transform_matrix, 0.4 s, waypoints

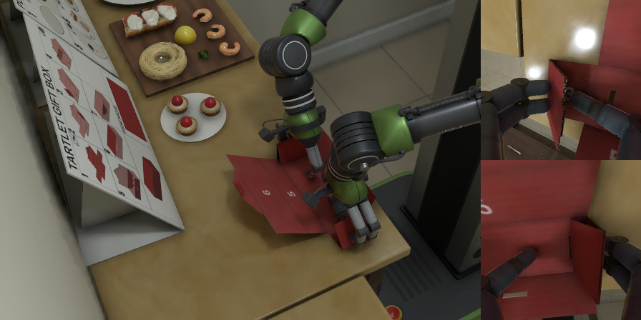R 329 -42 15, 0 -3 -100, 0 -100 3, 62, tips 0 -38 141, 12 41 143, -12 41 143. L 327 153 13, 0 41 -91, 0 -91 -41, 19, tips 0 18 130, 12 -18 131, -12 -18 131. Base. Camera 723 640 1014, -23 -58 -78, -90 44 -7
right matrix: 1.000 0.005 0.003 0.329 0.005 -1.000 -0.030 -0.042 0.003 0.030 -1.000 0.015; gripper: 0.062; thumb: 0.000 -0.038 0.141; index: 0.012 0.041 0.143; middle: -0.012 0.041 0.143
left matrix: 1.000 -0.003 0.004 0.327 -0.005 -0.912 0.410 0.153 0.003 -0.410 -0.912 0.013; gripper: 0.019; thumb: 0.000 0.018 0.130; index: 0.012 -0.018 0.131; middle: -0.012 -0.018 0.131
base: 0.000 0.000 0.000

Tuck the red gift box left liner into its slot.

right matrix: 1.000 0.007 -0.001 0.327 0.007 -0.998 -0.055 -0.045 -0.001 0.055 -0.998 0.008; gripper: 0.064; thumb: 0.000 -0.041 0.143
left matrix: 1.000 -0.004 0.001 0.327 -0.004 -0.955 0.298 0.149 0.000 -0.298 -0.955 0.015; thumb: 0.000 0.020 0.130; index: 0.012 -0.016 0.129; middle: -0.012 -0.015 0.130
